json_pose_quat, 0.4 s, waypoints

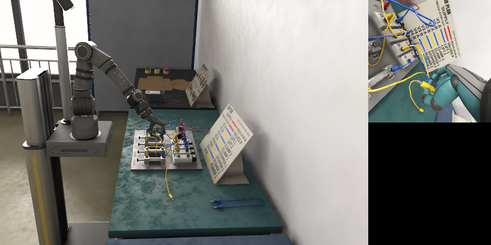R 424 -122 178, 1 -38 -93, 100 0 1, 2, tips 15 29 90, 17 47 92, 6 39 52. Base. Camera 403 -1470 832, 10 92 -39, 99 -8 6
{"arm": {"position": [0.424, -0.122, 0.178], "rotation": [0.140, 0.695, 0.692, -0.132], "gripper": 0.002, "thumb": [0.015, 0.029, 0.090], "index": [0.017, 0.047, 0.092], "middle": [0.006, 0.039, 0.052]}, "base": [0.000, 0.000, 0.000]}

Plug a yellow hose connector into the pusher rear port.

{"arm": {"position": [0.441, -0.061, 0.148], "rotation": [0.228, 0.598, 0.747, -0.180], "gripper": 0.000, "thumb": [0.017, 0.037, 0.087], "index": [0.018, 0.038, 0.087]}}
